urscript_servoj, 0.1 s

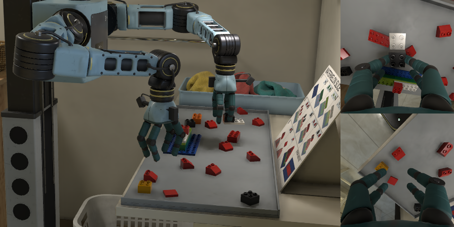R joints 36 88 -45 127 83 -84 -11, 361 -341 100, 0 0 -100, 64 77 1, 42, tips 18 -30 131, 19 29 131, -19 30 131, -19 -29 131. L joints 92 17 -101 81 -86 80 -14, 499 29 102, 0 0 -100, 21 -98 0, 20, tips 18 18 130, 19 -18 130, -19 -36 131, -19 36 131. Torso joints 680. Base. Camera 552 -1675 559, -12 96 -26, 99 13 3
servoj([0.6257, 1.5276, -0.7772, 2.2196, 1.4501, -1.4654, -0.1915]) # right
rq_move(159) # right
set_thumb([0.018, -0.030, 0.131]) # right
set_index([0.019, 0.029, 0.131]) # right
set_middle([-0.019, 0.030, 0.131]) # right
set_ring([-0.019, -0.029, 0.131]) # right
servoj([1.6142, 0.2882, -1.7668, 1.4208, -1.5070, 1.3937, -0.2399]) # left
rq_move(209) # left
set_thumb([0.018, 0.018, 0.130]) # left
set_index([0.019, -0.018, 0.130]) # left
set_middle([-0.019, -0.036, 0.131]) # left
set_ring([-0.019, 0.036, 0.131]) # left
set_torso([0.680])
set_base([0.000, 0.000, 0.0000])

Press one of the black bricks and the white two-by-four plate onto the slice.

servoj([0.6254, 1.5274, -0.7775, 2.2197, 1.4492, -1.4653, -0.1912]) # right
rq_move(158) # right
set_index([0.019, 0.030, 0.131]) # right
set_middle([-0.019, 0.029, 0.131]) # right
servoj([1.6256, 0.3135, -1.7710, 1.5109, -1.5081, 1.3930, 0.0370]) # left
rq_move(244) # left
set_thumb([0.018, -0.006, 0.120]) # left
set_index([0.019, 0.020, 0.105]) # left
set_middle([-0.019, -0.037, 0.131]) # left
set_ring([-0.019, 0.037, 0.131]) # left
